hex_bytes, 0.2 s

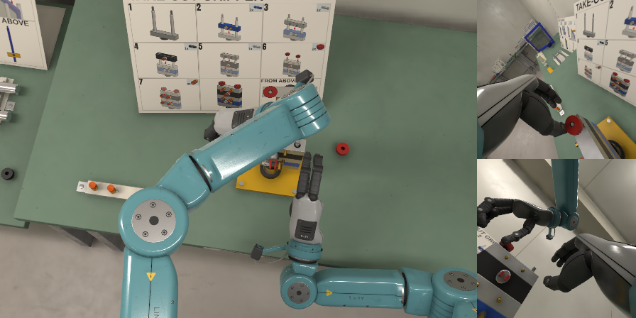R 139 934 299, 16 17 97, 2 -99 17, 33, tips 15 23 124, 21 71 125, 4 71 125. L 4 937 354, 0 100 0, 99 0 -14, 40, tips 6 -15 124, 21 -70 125, 4 -70 126. Base. Camera 1960, 1 95 32, 100 -1 0

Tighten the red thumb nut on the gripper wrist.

800800800800800800A728008008008008008008008008008D47CF8027FC7FB791B1C81D7CE7F3800800800800800800800800800
